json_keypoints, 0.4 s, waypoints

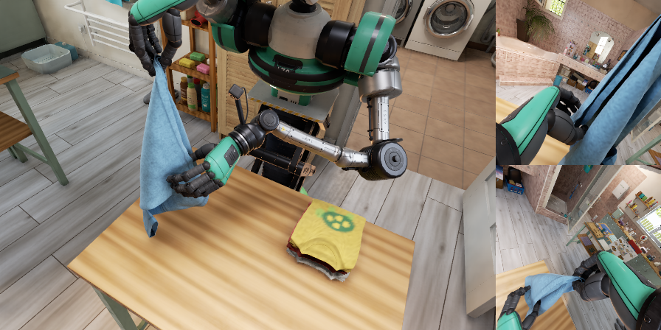R 550 -82 491, 3 -5 -100, 53 -85 6, 0, tips 16 45 122, 22 57 126, 4 55 124, -12 50 122, -28 53 109. L 582 -48 277, 47 -78 -42, -88 -46 -14, 35, tips 15 -23 124, 21 -73 125, 4 -74 125, -13 -72 122, -28 -74 110. Base. Camera 922 263 745, -65 -29 -70, -46 89 6
{"right": {"points": [546.5, -75.8, 610.8, 544.5, -73.2, 490.4, 555.1, -90.1, 491.5], "thumb": [16.4, 44.7, 121.8], "index": [22.2, 56.8, 125.9], "middle": [4.0, 55.0, 124.4], "ring": [-12.2, 50.3, 121.9], "little": [-28.0, 52.5, 109.2]}, "left": {"points": [525.0, 45.2, 327.1, 557.8, -60.4, 273.1, 605.9, -35.3, 281.0], "thumb": [15.1, -23.5, 123.9], "index": [21.1, -72.5, 125.1], "middle": [3.9, -74.0, 124.9], "ring": [-12.6, -71.6, 121.9], "little": [-27.8, -73.7, 109.6]}, "base": [0.0, 0.0, 0.000]}

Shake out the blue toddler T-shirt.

{"right": {"points": [546.4, -75.7, 611.0, 544.4, -73.1, 490.6, 555.0, -90.0, 491.7], "thumb": [17.6, 61.1, 114.1], "index": [20.2, 41.3, 119.5], "middle": [4.0, 50.1, 122.3], "ring": [-12.2, 50.8, 121.9], "little": [-28.0, 53.0, 109.3]}, "left": {"points": [523.1, 48.1, 328.2, 571.2, -49.5, 276.6, 588.7, -40.3, 279.5], "thumb": [17.0, -49.8, 116.9], "index": [20.7, -55.9, 121.8], "middle": [3.9, -63.0, 123.1], "ring": [-12.6, -64.5, 121.9], "little": [-27.8, -66.6, 109.6]}, "base": [-0.1, -0.2, -0.001]}
